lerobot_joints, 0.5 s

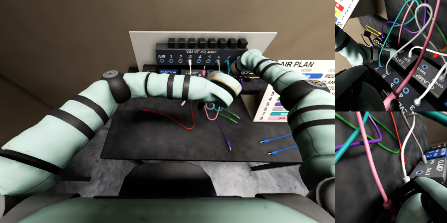R joints 73 48 -73 39 138 -67 -88, 655 -330 45, 39 -20 -90, 1 98 -21, 2, tips 17 28 89, 15 48 92, 5 38 52. L joints 88 5 -70 91 50 -114 34, 493 -144 231, 83 46 -32, -40 89 23, 3, tips 14 -27 90, 15 -48 92, 6 -37 53. Torso joints 274. Base. Head 0 52. Camera 111 -2 539, 54 0 -84, 0 -100 0
{"right_j1.pos": 72.5, "right_j2.pos": 47.6, "right_j3.pos": -72.6, "right_j4.pos": 38.6, "right_j5.pos": 138.1, "right_j6.pos": -67.2, "right_j7.pos": -88.1, "right_grip.pos": 3, "right_thumb_x.pos": 16.8, "right_thumb_y.pos": 27.7, "right_thumb_z.pos": 89.2, "right_index_x.pos": 15.4, "right_index_y.pos": 47.6, "right_index_z.pos": 91.6, "right_middle_x.pos": 5.2, "right_middle_y.pos": 37.5, "right_middle_z.pos": 52.1, "left_j1.pos": 88.1, "left_j2.pos": 4.8, "left_j3.pos": -69.8, "left_j4.pos": 91.2, "left_j5.pos": 50.1, "left_j6.pos": -113.7, "left_j7.pos": 33.8, "left_grip.pos": 4, "left_thumb_x.pos": 14.4, "left_thumb_y.pos": -27.0, "left_thumb_z.pos": 89.8, "left_index_x.pos": 15.3, "left_index_y.pos": -48.3, "left_index_z.pos": 91.5, "left_middle_x.pos": 5.6, "left_middle_y.pos": -37.5, "left_middle_z.pos": 52.8, "t1.pos": 274.3, "forward.pos": 0.0, "left.pos": 0.0, "turn_left.pos": 0.0, "pan.pos": 0.1, "tilt.pos": 52.0}

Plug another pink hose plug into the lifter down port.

{"right_j1.pos": 71.7, "right_j2.pos": 51.4, "right_j3.pos": -73.1, "right_j4.pos": 45.9, "right_j5.pos": 136.4, "right_j6.pos": -64.3, "right_j7.pos": -85.5, "right_grip.pos": 0, "right_thumb_x.pos": 17.0, "right_thumb_y.pos": 43.7, "right_thumb_z.pos": 81.5, "right_index_x.pos": 19.1, "right_index_y.pos": 32.0, "right_index_z.pos": 81.2, "right_middle_x.pos": 5.1, "right_middle_y.pos": 37.5, "right_middle_z.pos": 52.0, "left_j1.pos": 88.0, "left_j2.pos": 4.7, "left_j3.pos": -69.7, "left_j4.pos": 91.6, "left_j5.pos": 50.3, "left_j6.pos": -114.3, "left_j7.pos": 34.1, "left_grip.pos": 0, "left_thumb_x.pos": 14.5, "left_thumb_y.pos": -33.7, "left_thumb_z.pos": 86.8, "left_index_x.pos": 16.4, "left_index_y.pos": -42.1, "left_index_z.pos": 88.8, "left_middle_x.pos": 5.5, "left_middle_y.pos": -37.4, "left_middle_z.pos": 52.9, "t1.pos": 274.3, "forward.pos": 0.3, "left.pos": 0.0, "turn_left.pos": 0.0, "pan.pos": 0.1, "tilt.pos": 52.0}
